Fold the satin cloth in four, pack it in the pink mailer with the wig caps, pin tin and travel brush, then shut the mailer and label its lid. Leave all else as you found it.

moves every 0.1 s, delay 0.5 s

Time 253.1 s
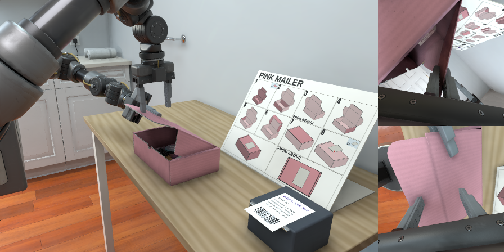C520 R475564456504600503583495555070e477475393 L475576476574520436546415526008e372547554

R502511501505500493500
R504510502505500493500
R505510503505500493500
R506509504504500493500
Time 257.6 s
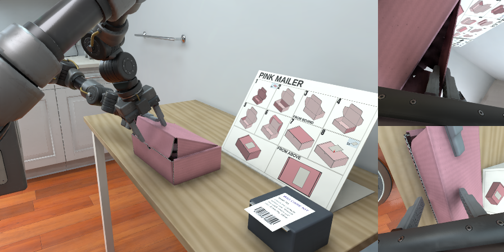C520 R473581454535591523575458550070e475479399 L473580475577515438531407518008e371553554

R499501500 L499503499506503504511
L498504499509505506500
R500501500500500500500 L499502500511505507505
L498502501512506509500e512469500
L498501502513506510505
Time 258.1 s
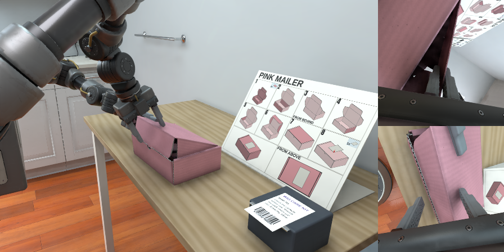C520 R472581454536590524575457550070e475479400 L473580475577514438531407517008e371553554

L498501502514506510500
L499500502514506509504
L499501502513506509500
L498501502512506508505
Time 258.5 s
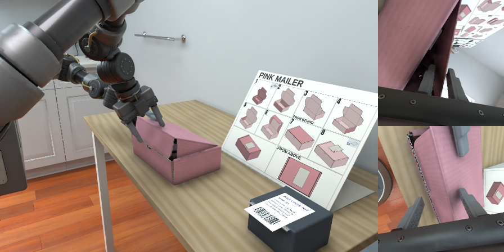C520 R472581454536590524575457550070e475479400 L472582475571530436540408502024e374543554

L498501502512506508500
R499501499 L498500502512505508504
L498500503512505508500
L499500502511505507504
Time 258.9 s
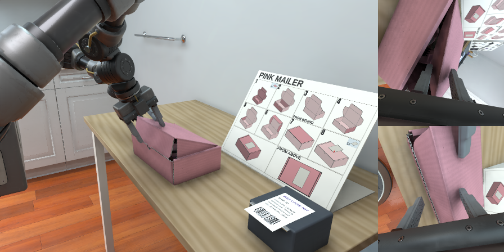C520 R472581454536590524575457550070e475479400 L472582475561548438550415484034e378533553

L499500502509504507500
L498500502508504506504e514479489
L498500503508504505500
R500501500 L498499502508504505503
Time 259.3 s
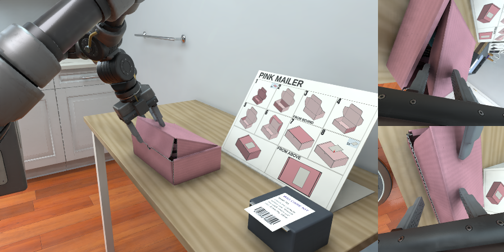C520 R472581454536590524575457550071e475479400 L471583476550565443558426466043e385523550

L498500502507503505500
L499499502506502504500
L499499502504501503500
hold
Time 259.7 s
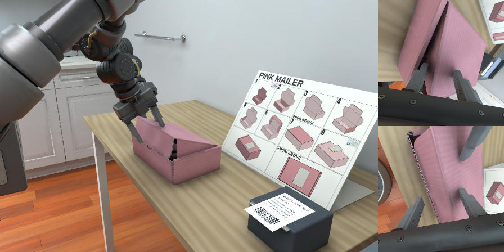C520 R472581454536590524575457550070e475479400 L470583477538578450562438451051e393512544

hold
hold
L498496502
L496491504
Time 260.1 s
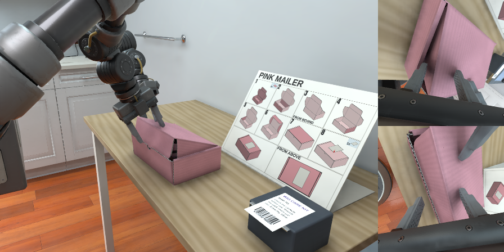C520 R472581454536590524575457550070e475479400 L470583478532584456563446444054e396508542

R499501500 L494485507
R499502500 L493482509
R499504499 L493479510
R498506498 L492478511
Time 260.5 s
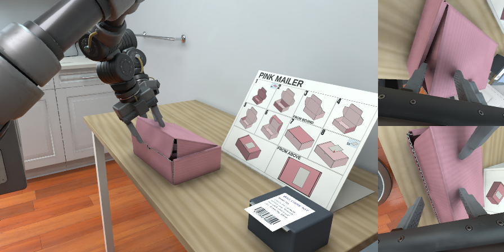C520 R472581454536590524575457550070e475479400 L469582479531585457564448443054e396507541

R498508498 L493477512
R498509499 L493480510
R498510499 L494483509
R498510499 L495486507
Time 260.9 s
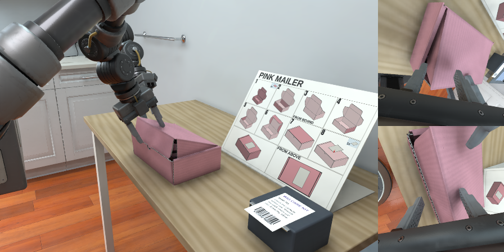C520 R472582454536590524575457550070e475479400 L467576482531585457564448443054e392504542

R498510499 L497490506
R498510499 L499494503
R498511499 L500497501
R498510499 L500499500e499496498
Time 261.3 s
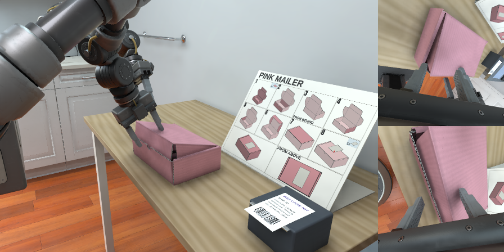C520 R471585453536590524575457550070e475481402 L463566487531585457564448443054e385500544

R499508499
R499507499
R499507499
R499507499
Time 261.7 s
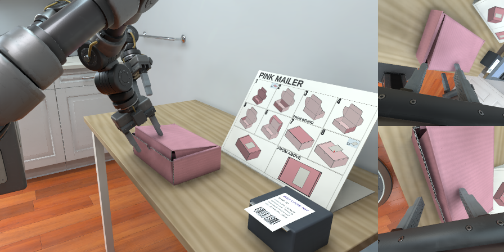C520 R470589453536590524575457550070e476483404 L463563488531585457564448443054e383498544

R500505500e498501503
R500504500e498500502
R500503500
hold
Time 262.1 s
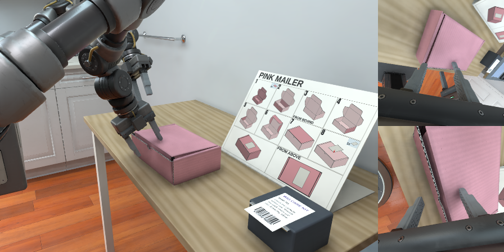C520 R470592452536590524575457550070e476486406 L462563488531585457564448443054e382497543

hold
hold
hold
R502500501500500500497
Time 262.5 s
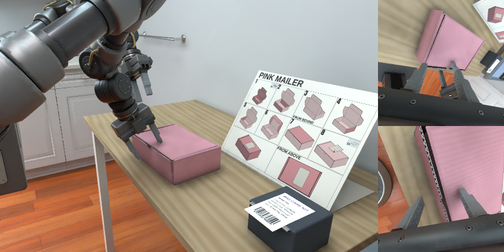C520 R470594452536590524575457550070e476487407 L462563488531585457564448443054e382497543

R505500503
R506499504500500500497
R506499503500500501497
R505499503
R504499503500500500497
R503498502
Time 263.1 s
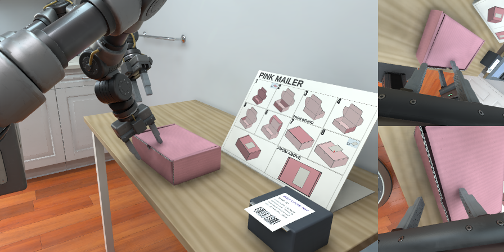C520 R471594453536590524575457550067e476487407 L462563488531585457564448443054e382497543

R502498502500500500497
R502498502
R502499501500500500497
hold
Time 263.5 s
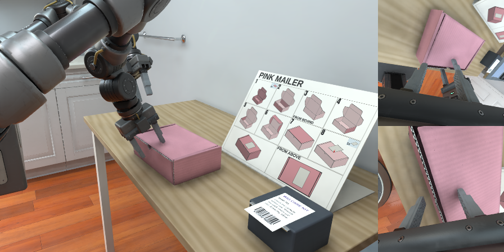C520 R473594454535590524576457550061e477487406 L463563488531585457564448443054e382497543

R501500500500500500497
hold
R500500500500500500497
hold
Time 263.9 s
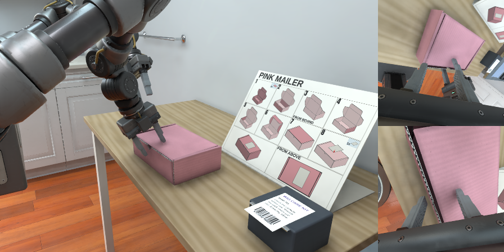C520 R473593455535590524575457550055e477487406 L462563488531585457564448443054e382497543

R499500500500500500497
hold
R500500500500500500497
hold
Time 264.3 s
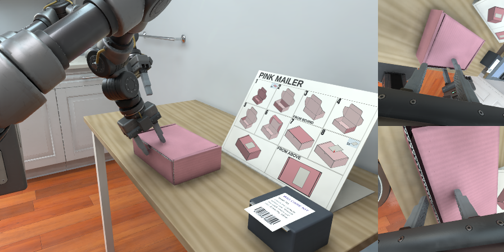C520 R474593455536590524575457550050e478487405 L463563488531585457564448443054e382497543

R500501500500500500497
hold
R500501500500500501497
hold
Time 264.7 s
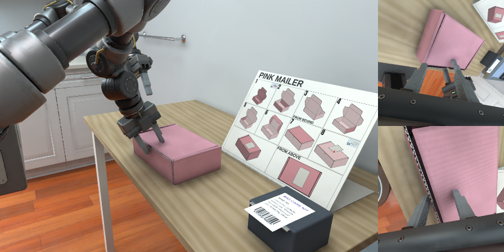C520 R474593455536590524575457550045e477487406 L462563488531585457564448443054e382497543

R500501500499500501497
R501501500499500500497
R500502500500500500497
R500502500500500500497
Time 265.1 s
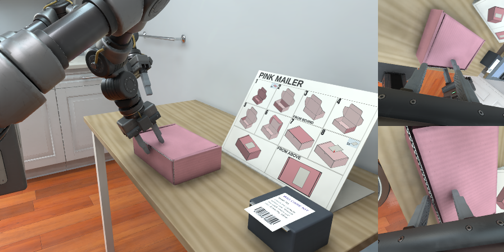C520 R474593455536590524575457550043e477487406 L462563488531585457564448443054e382497543

R500502500500500501497
R500502500500500501497
R500502500500500501497
R500502500499500501497
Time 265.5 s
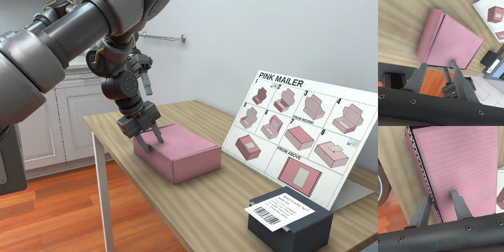C520 R474593455536590524575457550040e477487405 L462563488531585457564448443054e382497543

R500502500499501501497
R500502500500501500497
R500502500500500500497
R500502500500500501497
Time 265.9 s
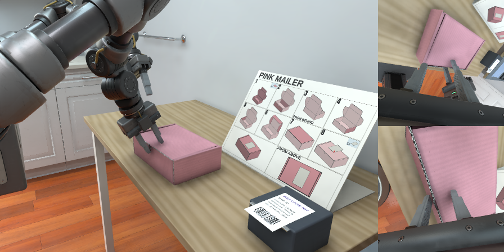C520 R474592455536590524575457550038e477487405 L462563488531585457564448443054e382497543

R501502500499500501497
R501502500499500501497
R501502500500500501497
R500501500500500501508
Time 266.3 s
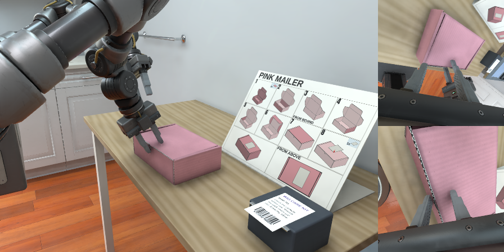C520 R474592455536590524575456550037e477487406 L462563488531585457564448443054e382497543

R499499499
R498490496
R495476491
R494468487
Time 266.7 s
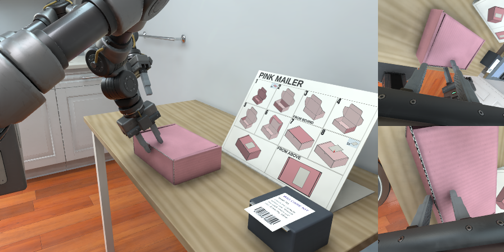C520 R474592455536590523575457550036e477487405 L462563488531585457564448443054e382497543

R494470485
R496476485
R497481486
R498486489e494486487
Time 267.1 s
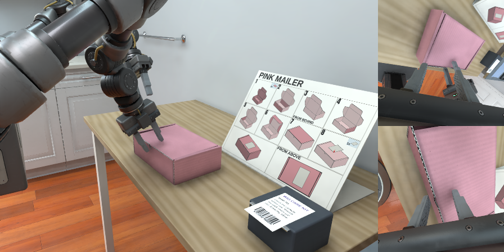C520 R473590454535591523575458550044e477486404 L463564488531585457564448443054e382497543

hold
R500498498
hold
hold
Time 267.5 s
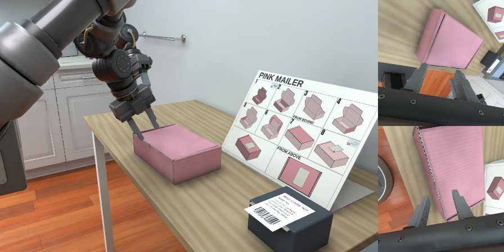C520 R471578448535591524575458550044e475476396 L462563488531585457564448443054e382497543

hold
B492500494
B478500482
B462501470
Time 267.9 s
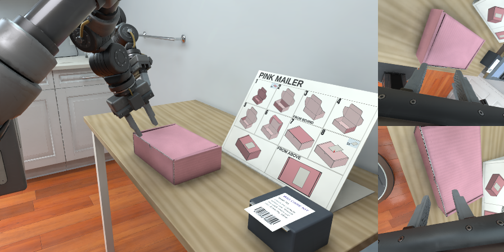C520 R470575446535591523575458550044e474472392 L462563488531585457564448443054e382497543

R496497495 L496496495501501499500 B452502461
B448502458
B451502462
B461501470
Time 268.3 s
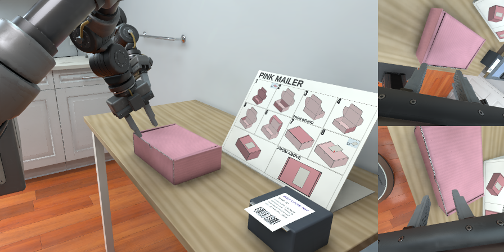C520 R469576442535591522577458549044e470472388 L462564485530585456563448442054e382497541

B474501481
B490500493
L503502502
R503502502
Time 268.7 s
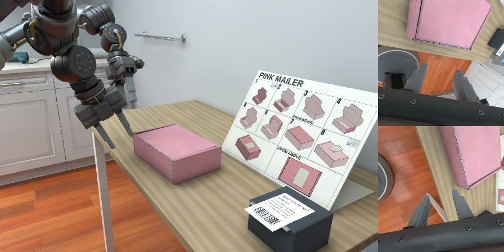C520 R455575421538591519581457540044e455472371 L453563464525585454555448434054e381497531

hold
hold
hold
hold
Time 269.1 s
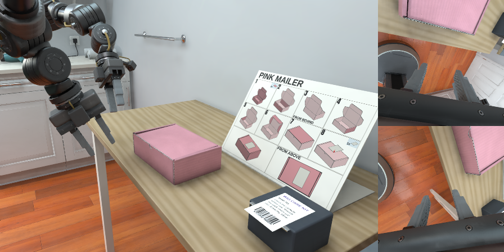C520 R448575413539590517583457536044e443472360 L448563456523585453552448432054e379497525

hold
hold
hold
R505499497503505499503
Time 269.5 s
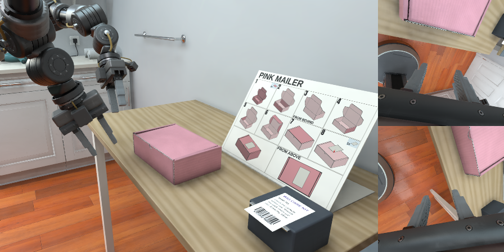C520 R449575413539591517583458536044e443472360 L448563457523585453552448432054e379497525

R511500495507510498496
R514500494509512498500
R514499494510512498490
R514498494510512499500
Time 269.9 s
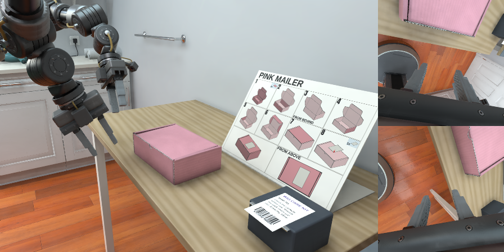C520 R449575414539591517583458536044e443472360 L449564457523585453552448432054e379497525

R515498494510512499500
R516499493510513498500
R516499493511513498495
R516499492511512499500
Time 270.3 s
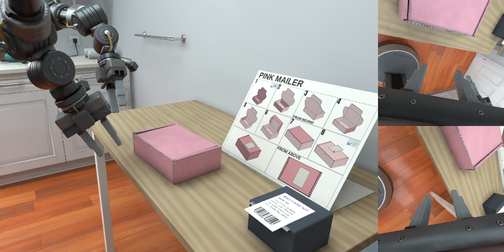C520 R454575411544587521586452518037e445473358 L449564457523585453552448432054e379497525

R517498491512512499500
R517499491512513500500
R517499491512513500500e506503488
R518499491513512500500e507504486
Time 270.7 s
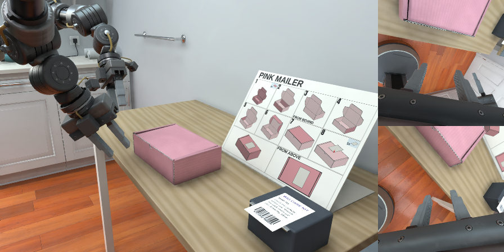C520 R460575409549584524587450498032e447474354 L448563457523585453552448432054e379497525

R518499491514512500503e509506483
R519500490514512500500
R520500489514512500500
R519500489514512501496
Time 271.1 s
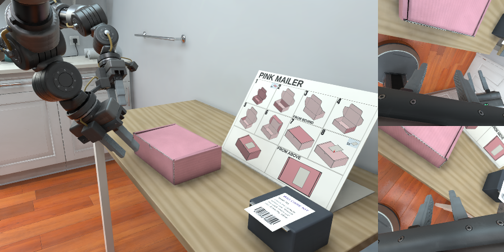C520 R467574406554579529584452474032e451476349 L448563457523585453552448432054e379497525

R518500489515512501500
R519500488516512501500
R519501488516512501500
R519502488516511502500
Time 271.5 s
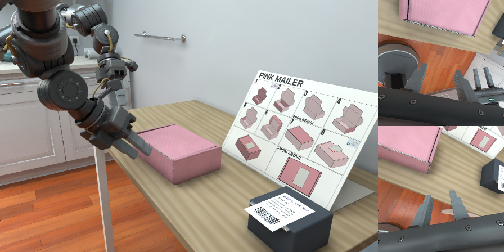C520 R474574402559573534577460451035e454478342 L448563457523585453552448432054e379497525

R519503488516511502500
R519503488517511502500
R518503487517511502500e507522467
R518503487517510503500e506524464
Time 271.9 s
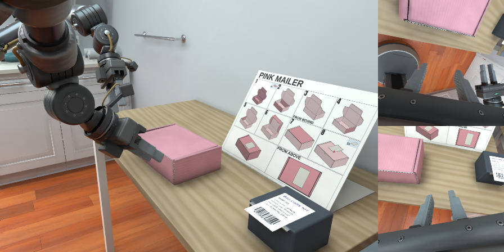C520 R482574397564566538568474431030e459484333 L448563457523585453552448432054e379497525

R517503488517510503500
R516503488518510503500
R515504487518509503500
R516503486518509503500
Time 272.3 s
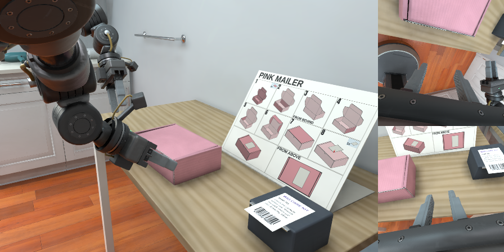C520 R490575392569559543556495417030e464492321 L448563457523585453552448432054e379497525

R516503486518509503500
R515504486518508503500
R514505486518508503500
R514505485519507503500
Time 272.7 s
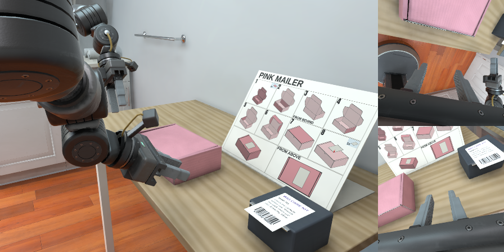C520 R498577387573550546541522411030e466507301 L448564457523585453552448432054e379497525

R514504486519507503500e486534471
R514505486519507503500
R513505487519506503500
R512505487518506503500
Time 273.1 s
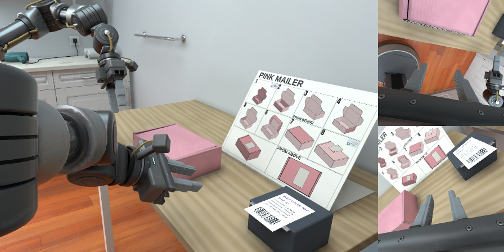C520 R504579381577543548529543415030e464520288 L448563457523585453552448432054e379497525

R511504487518505504500
R511505487518505504500
R511505487518505503500
R510505488518505503500
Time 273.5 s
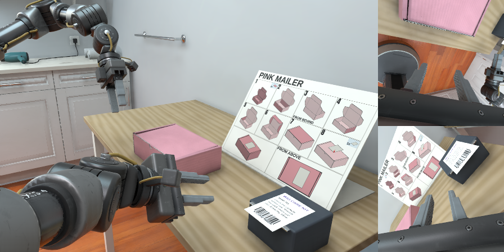C520 R510581375580534550518565427030e459534276 L448563457523585453552448432054e379497525

R510505488518505503500
R510505488518504503500
R509505489517503503500
R509505490517503503500e499508500
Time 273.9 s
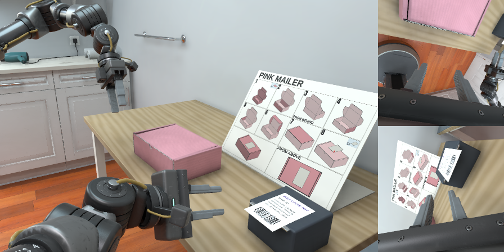C520 R515584369583525551507585447030e454544271 L448563457523585453552448432054e379497525

R509505490517503504500
R508505491516503504500
R507504491515503503500
R504503494510501501500
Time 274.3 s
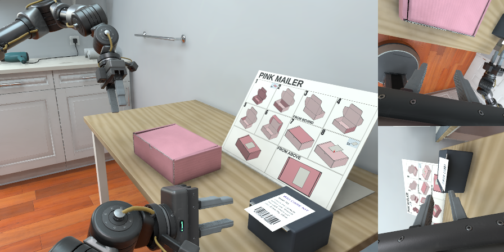C520 R519585365584517551501595467030e453549269 L448563457523585453552448432054e379497525

hold
R500500500500500500500
hold
hold
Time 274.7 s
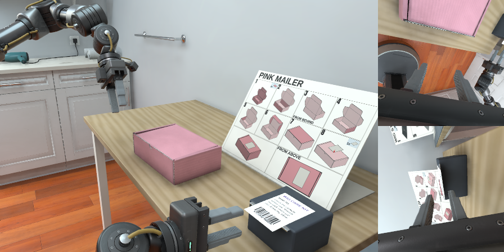C520 R523588361586509550495599490030e452552269 L449563457523585453552448432054e379498525

R507502505501500499503
R514504510501500499496
R517504512501499498500
R515502511501499498497
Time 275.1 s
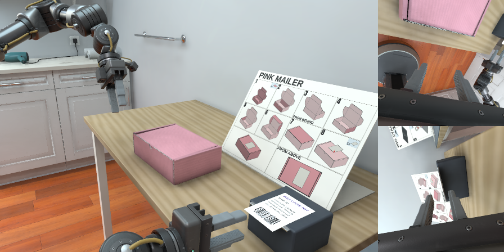C520 R523588360586507550494600496030e452554269 L448563457523585453552448432054e379498525

R511502508
R509501506
R509500505
R509500506
